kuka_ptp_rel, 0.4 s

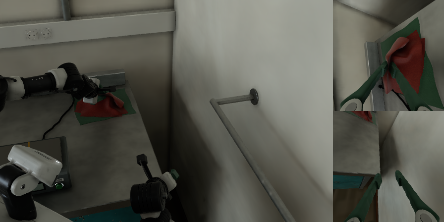R joints 83 21 -63 135 41 -106 -27, 596 -76 1001, 78 22 -58, 59 -58 57, 43. L joints 137 30 -119 61 -43 -19 -130, 928 437 955, 73 25 -64, -60 -21 -77, 3. Torso joints 328. Camera -129 -471 1878, 70 39 -59, 49 -87 2

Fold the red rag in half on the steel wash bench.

R: PTP_REL {A1 -0.03, A2 -0.07, A3 0.04, A4 -0.12, A5 0.04, A6 0.03, A7 -0.11}
L: PTP_REL {A1 4.79, A2 -5.74, A3 4.13, A4 -5.00, A5 -17.19, A6 4.26, A7 7.79}
L: GRIP(5.0)
